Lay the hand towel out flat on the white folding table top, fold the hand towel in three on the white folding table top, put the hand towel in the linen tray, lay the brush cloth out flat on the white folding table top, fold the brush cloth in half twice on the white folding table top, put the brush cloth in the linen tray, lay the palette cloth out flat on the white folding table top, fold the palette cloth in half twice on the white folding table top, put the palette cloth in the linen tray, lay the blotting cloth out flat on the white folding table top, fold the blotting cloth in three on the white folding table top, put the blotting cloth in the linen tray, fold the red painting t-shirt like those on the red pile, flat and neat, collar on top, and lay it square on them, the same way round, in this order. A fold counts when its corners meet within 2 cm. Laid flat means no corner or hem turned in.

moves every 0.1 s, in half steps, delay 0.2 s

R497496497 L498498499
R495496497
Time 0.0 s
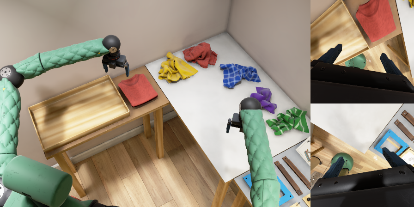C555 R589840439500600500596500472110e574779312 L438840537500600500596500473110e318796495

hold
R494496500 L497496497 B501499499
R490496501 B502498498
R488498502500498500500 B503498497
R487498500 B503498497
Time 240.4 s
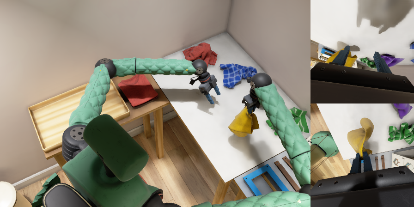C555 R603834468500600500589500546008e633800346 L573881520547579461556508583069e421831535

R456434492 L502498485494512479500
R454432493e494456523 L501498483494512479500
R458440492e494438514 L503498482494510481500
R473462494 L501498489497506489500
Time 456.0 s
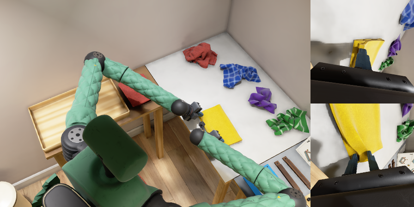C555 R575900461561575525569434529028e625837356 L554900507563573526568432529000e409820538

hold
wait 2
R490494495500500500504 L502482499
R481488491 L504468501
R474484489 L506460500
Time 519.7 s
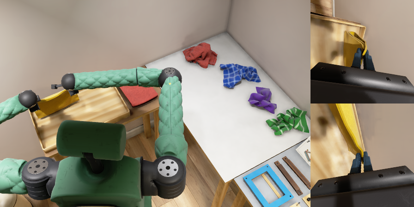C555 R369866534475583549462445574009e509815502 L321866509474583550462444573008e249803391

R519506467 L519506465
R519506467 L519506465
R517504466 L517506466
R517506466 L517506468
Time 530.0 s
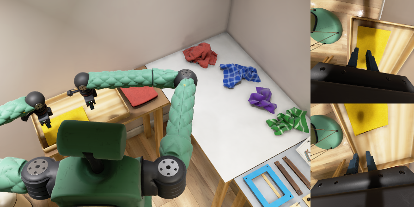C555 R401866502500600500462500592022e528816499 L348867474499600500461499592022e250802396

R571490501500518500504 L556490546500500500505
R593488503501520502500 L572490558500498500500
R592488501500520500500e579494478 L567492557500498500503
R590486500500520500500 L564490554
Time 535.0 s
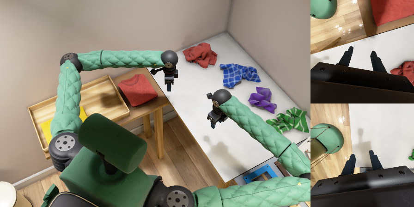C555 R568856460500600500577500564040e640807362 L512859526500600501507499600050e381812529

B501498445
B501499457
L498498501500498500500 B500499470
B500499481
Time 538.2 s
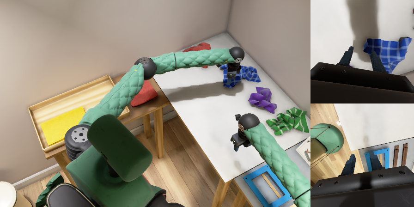C555 R589856430500600500589500546040e637807314 L596884555494600502524499597039e474819524

L508534512509502529500
L500530508507502523500
L495528504
L490528503503500503500
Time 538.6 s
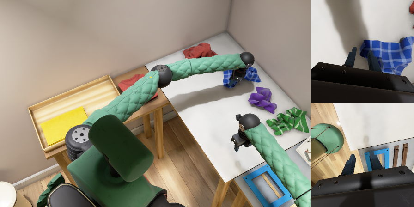C555 R590857431500600500589500546040e637807314 L600893558473596507525500597032e494819512

L487526504
L487526500
L487526500500500500500
L489524499
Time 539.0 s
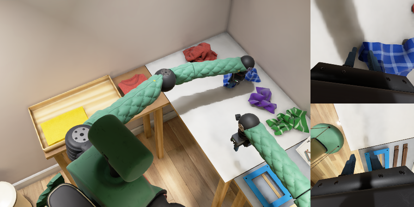C555 R589856431500600500589500546040e637807314 L599900559470595508525499597032e498822508

L494512500
L494502500
hold
hold
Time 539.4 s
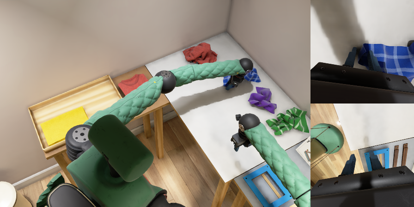C555 R590856430500600500589500546040e637807314 L598904560470595508525499597032e498825507

hold
hold
L495492497500500500503
L495488497500500500490
L493488498
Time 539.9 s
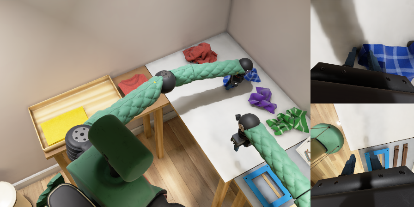C555 R590856431500600500589500546040e637807314 L598904560470595508525499597032e498825507

hold
hold
hold
L495496497500500500492
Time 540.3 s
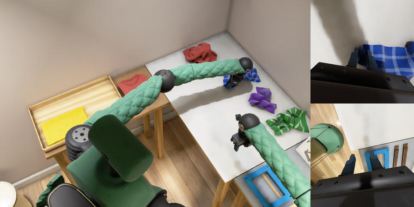C555 R590856431500600500589500546040e637807314 L597903560470595508525499597022e497824508

hold
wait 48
L495496497500500500493
L496498499
L496498499499500498493
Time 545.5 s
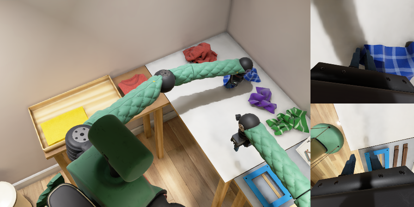C555 R590856431500600500589500546040e637807314 L597903560470595508525499597014e498824508

L495500497499500498494
hold
hold
hold
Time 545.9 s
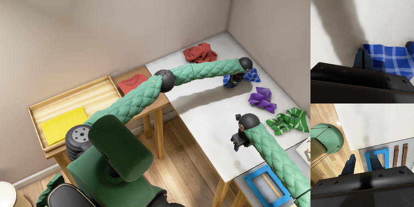C555 R590856431500600500589500546040e637807314 L597903560470595508525499597004e497824508

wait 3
L495470497499502496500
L495442497497504490500
L491426498497506489500
L488428495495506489500
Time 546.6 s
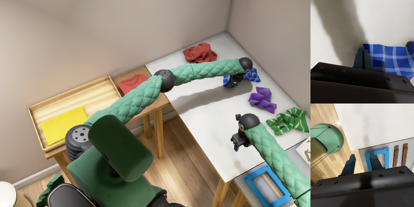C555 R590857431500600500589500546040e637807314 L597902559471595508526500597002e496823509

L488424493495508489500
L485420492494510487500
L483418491494514487500
L478414490494516487500
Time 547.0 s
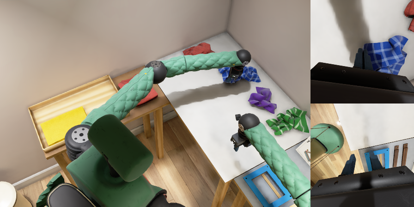C555 R589856431500600500589500546040e637807314 L596887559479598507530500595002e486816518

L476410490494516487500
L474410489495516489500
L474412489495516489500
L474412489494516487500
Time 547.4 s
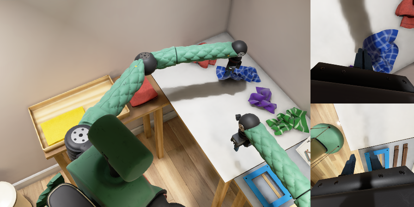C555 R590856431500600500589500546040e637807314 L592869557489599505541500591002e473809526

L472414483495516489500
L474414475495516491500
L471418465496518495500
L469422459498518499500
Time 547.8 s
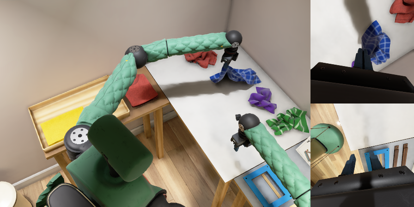C555 R590856431500600500589500546040e637807314 L587851554498600503551499586002e462803531

L467422453498520501500
L465426452498520501500
L467426452498520501500
L468422449500520500500
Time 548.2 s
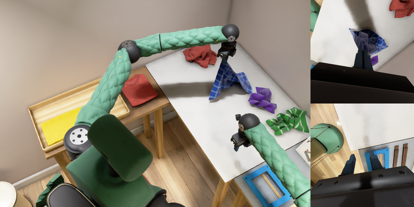C555 R590856431500600500589500546040e637807314 L581835546501600501563499578002e455796534

L468424449500518500500
L467422447499518502500e493456498
L469428447499520502500e493442496
L469430447500520500500e491446497
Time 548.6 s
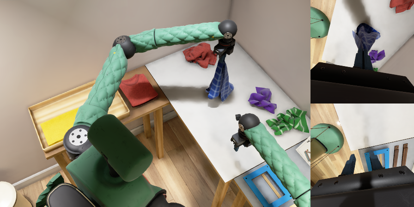C555 R590856431500600500589500546040e637807314 L575819536501600501573498568002e450790535

L467434445500520500500e486440496
L464436444498518501500
L461434439498520501500e490456495
L462442443498518501500e487446491
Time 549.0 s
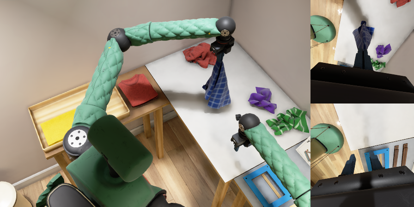C555 R590856431500600500589500546040e637808314 L569805524501600501582499557002e445777535

L475460466500512500500
L490482486e505484496
L498498499498500501500
hold
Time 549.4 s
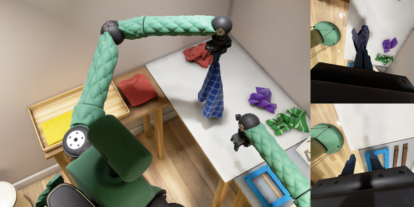C555 R589856430500600500589500546040e637808314 L562794513501600501589499546002e440766534

hold
hold
hold
hold
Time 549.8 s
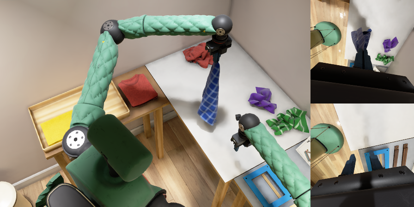C555 R590857431500600500589500546040e637807314 L562794513500600500589500546002e440765534

hold
hold
hold
hold
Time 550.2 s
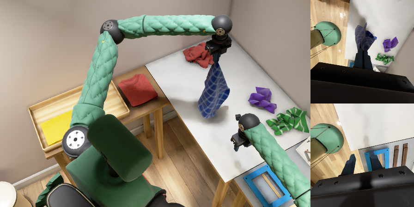C555 R589856431500600500589500546040e637807314 L562794513500600501589499546002e440765534

hold
hold
hold
hold
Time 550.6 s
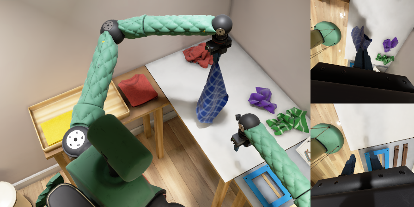C555 R590856431500600500589500546040e637807314 L562794513500600501589499546002e440765534

hold
R494496516512500505500
R493494531524500511500
R492494536530500516500
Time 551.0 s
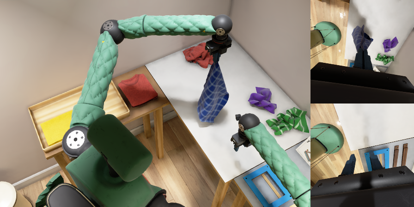C555 R590856431500600500589500546040e637807314 L562794513500600501589499546002e440765534

R491496534530500516500
R490496536529500514500
R491496538529500514500
R491494538530500516500
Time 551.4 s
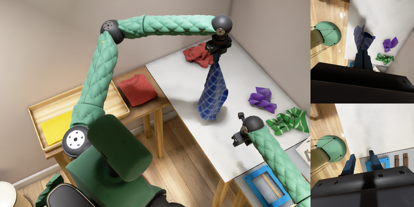C555 R588856437490598519589500546040e637811308 L562794513500600501589499546002e440765534

R493494538530500516500
R492496536529500514500
R492496536529500514500
R492496536530500516500
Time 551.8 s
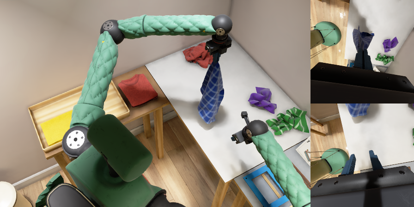C555 R587855446480590539589500546040e635816304 L562794513500600501589499546002e440765534

R492496536530500516500
R490496536530500516500e494530495
R490496536529500514500
R492496536529500514500
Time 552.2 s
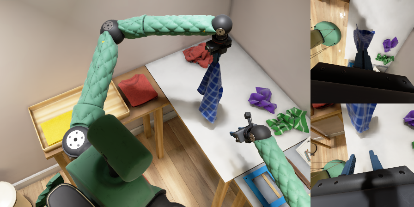C555 R586855453470577556589500546040e634821300 L562794513500600501589499546002e440765534

R492494536530500516500
R490496536530500516500
R489498534527500513500
R492498521517500509500
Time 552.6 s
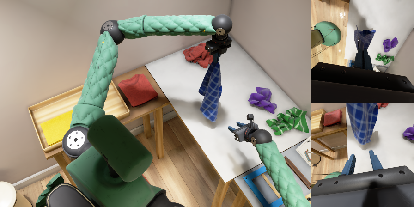C555 R585855461462559571589501546040e632828298 L562794513500600500589499546002e440765534

R496496507
hold
hold
hold
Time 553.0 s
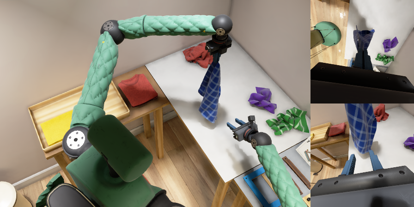C555 R584855466459547578589501546040e631833299 L562794513500600500589499546002e440765534

hold
hold
R498498499
hold
